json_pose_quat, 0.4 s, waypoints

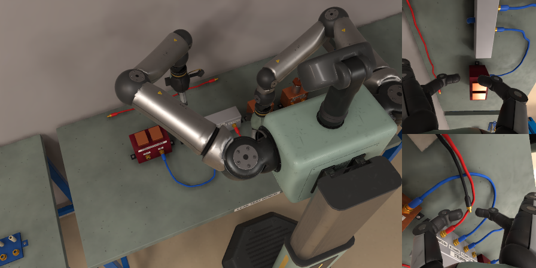R 338 17 85, -13 7 -99, -87 47 15, 21, tips 0 -20 128, 23 101 131, 0 19 130, -23 102 129. L 543 267 221, 0 3 -100, -100 8 0, 30, tips 0 25 129, 23 -103 129, 0 -23 131, -23 -103 129. Base. Camera -351 479 1372, 52 -16 -84, -36 -93 -4
{"right": {"position": [0.338, 0.017, 0.085], "rotation": [0.039, 0.512, -0.855, -0.064], "gripper": 0.021, "thumb": [0.000, -0.020, 0.128], "index": [0.023, 0.101, 0.131], "middle": [0.000, 0.019, 0.130], "ring": [-0.023, 0.102, 0.129]}, "left": {"position": [0.543, 0.267, 0.221], "rotation": [0.009, -0.676, 0.736, 0.011], "gripper": 0.030, "thumb": [0.000, 0.025, 0.129], "index": [0.023, -0.103, 0.129], "middle": [0.000, -0.023, 0.131], "ring": [-0.023, -0.103, 0.129]}, "base": [0.000, 0.000, 0.000]}

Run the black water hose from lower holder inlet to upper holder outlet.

{"right": {"position": [0.332, 0.023, 0.083], "rotation": [0.043, 0.543, -0.836, -0.065], "index": [0.023, 0.103, 0.129]}, "left": {"position": [0.549, 0.267, 0.222], "rotation": [0.013, -0.685, 0.728, 0.012], "middle": [0.000, -0.023, 0.130], "ring": [-0.023, -0.102, 0.129]}, "base": [0.000, 0.000, 0.001]}
